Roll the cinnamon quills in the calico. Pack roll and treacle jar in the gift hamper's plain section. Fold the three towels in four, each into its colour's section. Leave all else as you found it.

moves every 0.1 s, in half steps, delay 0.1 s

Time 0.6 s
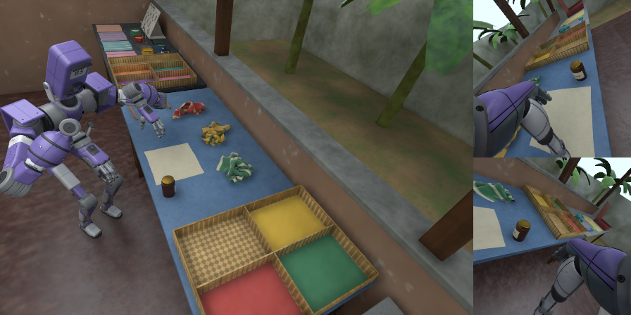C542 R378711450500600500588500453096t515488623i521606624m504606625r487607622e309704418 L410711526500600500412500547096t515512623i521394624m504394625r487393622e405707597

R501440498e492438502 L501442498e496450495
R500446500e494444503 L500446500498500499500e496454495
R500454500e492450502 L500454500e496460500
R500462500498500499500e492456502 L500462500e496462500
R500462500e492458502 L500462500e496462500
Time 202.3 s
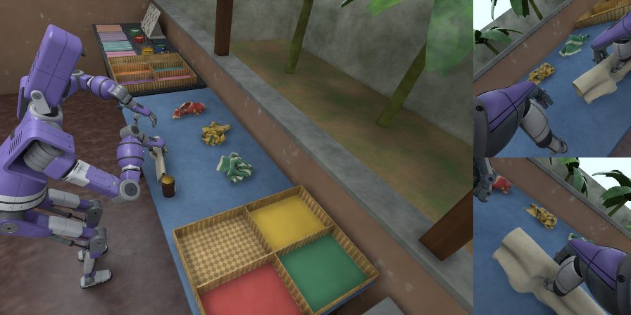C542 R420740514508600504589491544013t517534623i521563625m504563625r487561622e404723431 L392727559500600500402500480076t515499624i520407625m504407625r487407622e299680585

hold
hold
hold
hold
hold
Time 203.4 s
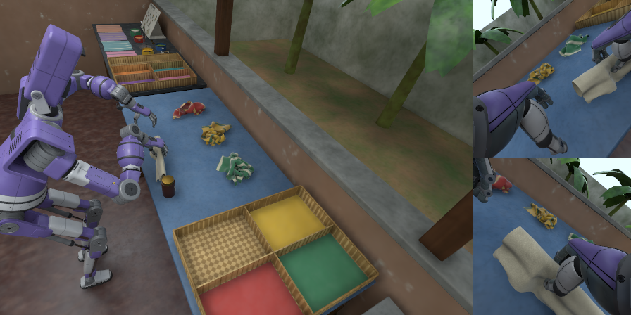C542 R420740514508600504589491545013t517534623i521563625m504563625r487561622e404722431 L392727559500600500402500480076t515499624i520407625m504407625r487407622e299680585

hold
hold
hold
hold
hold
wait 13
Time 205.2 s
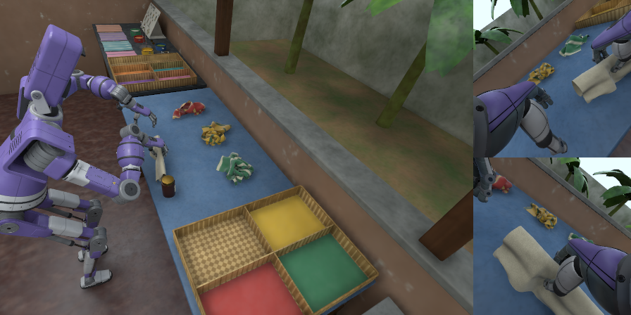C542 R420740514508600504589491545013t517534623i521563625m504563625r487561622e404722431 L392727559500600500402500480076t515499624i520407625m504407625r487407622e299680585

hold
hold
hold
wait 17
R503490499500498500500 L501494498
R504478498500494500500 L502488497
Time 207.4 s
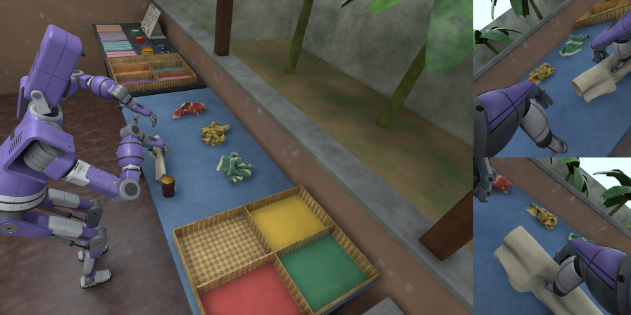C542 R420739514508600504589491545013t517534623i521563625m504563625r487561622e404722431 L392727559500600500402500480076t515499624i520407625m504407625r487407622e299680585

R506462497500490500500 L503478495
R509450496500488500500 L502468492
R512442495500486500500 L503462490e513486501
R512442495500482500500 L506462490e515484502
R511450493500482500500 L506466490
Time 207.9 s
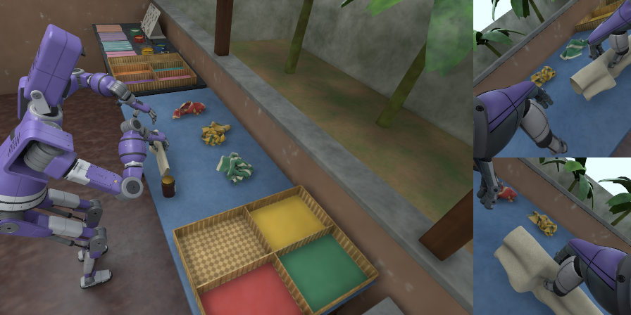C542 R422728513507600505584491554013t517534623i521563625m504563625r487561622e408718431 L393719557500600500402500479076t515499624i520407625m504407625r487407622e301678586

R512458491500482500500 L506472490t500501500m500499500r500499500
R514470492500480500500 L505476491
R515478490500480500500 L504480493t500502500i501498501m500498500r500498500
R517482487500478500500 L505482491t500501500
R520482486500476500500 L503484490t500502500i500498500m500498500r500498500
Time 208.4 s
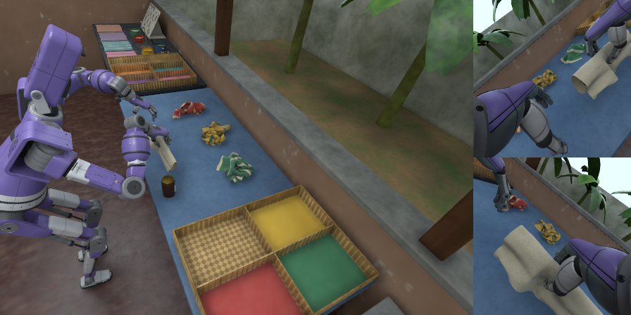C542 R426719511506600506573491568011t517535623i521561625m504563625r488561621e412713428 L395713555501600500402501479079t515500624i521406625m504406625r487406622e304676586

R523484481500474500500t499511496i499493498 L503484490t500501500
R524486479500472500500t499504499i499497500m500498500r500499500 L505484491t500502500i500499500m500498500r500498500
R526486476500470500500t499502500i500498500e511480458 L506484490i500499500
R529486475500470500500t499505499i500497499m500497499 L506484490t500502500i500498500m500498500r500498500
R530486473500468500500t499508498i500495499m500496499 L506484490
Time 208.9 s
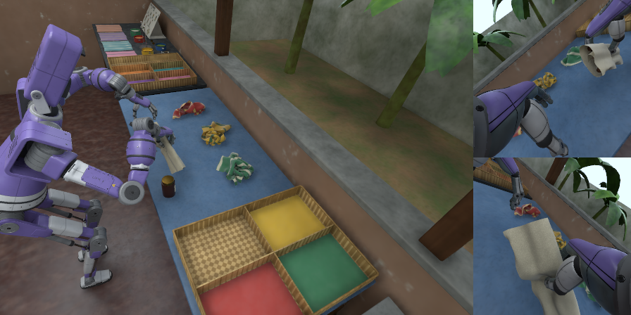C542 R432715505505600507553491584009t517537623i521559625m504563625r488559622e415709419 L396708552500600500402500480084t515503624i521404625m504404625r487403622e307675586

R530488473500468500500t500511496i500494498m500495498r500498499 L505486491t500502500i500498500m500498500r500498499
R532488470500468500500t500513495i500493498 L505486491
R532486470499468502500t500515494i499491497m500494498 L505488491i500498500m500498500r500498500
R532488473499466502500t500516494 L505488491t500501500
R532488473500466500500 L505488491t500502500i500498500m500498500r500498500
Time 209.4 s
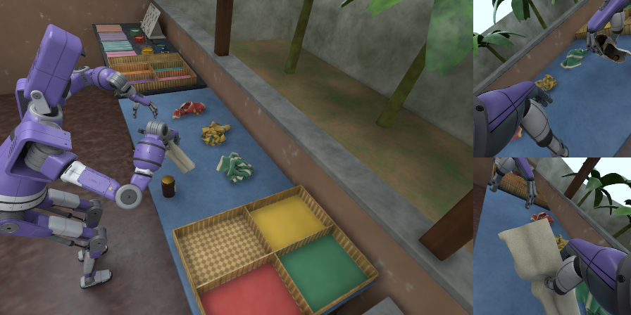C542 R440711498502600508526492596007t517537623i521558624m504562625r487559621e417704410 L397705550500600500402500480089t515505624i521401625m504401625r487401622e311674586

R531490472503468499500 L505488491
R531490472502470501500 L504488493t500502500i500498500m500498500r500498500
R529492475500472500500 L504490493i500499500
R526492476498472499500 L504492493i500499500m500498500r500498500
R525492477498474499500 L504492493t501501500
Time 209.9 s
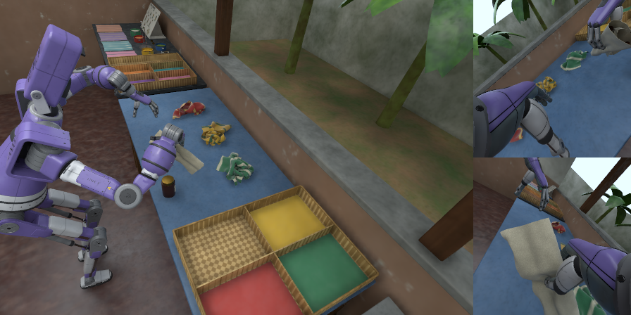C542 R448709491500600509497491600007t517538623i520558625m504562625r487559621e418700408 L398702548500600500402500480094t514508624i521398625m504399626r487398622e314673585

R524494479500476500500 L503492495i500499500m500498500r501498500
R521494480500478500500 L503494495t500501500i500499500
R517496482498482499500 L503494495t500502500i500498500m500498500r500498500
R515496486498486499500t500513496i500493498 L502496497r500499500
R512498488500488500500t499507498i500496499m500496499r500499500 L502496497t500502500i500498500m500498500r500498500
